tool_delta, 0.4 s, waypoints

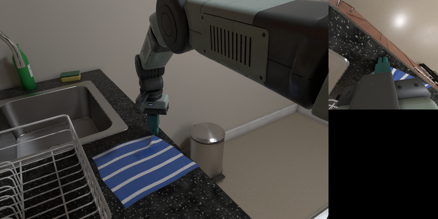R -56 460 691, -1 100 0, 98 1 -18, 2. Camera 1383, -3 49 87, 100 5 0

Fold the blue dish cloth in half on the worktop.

R492501491499500500498
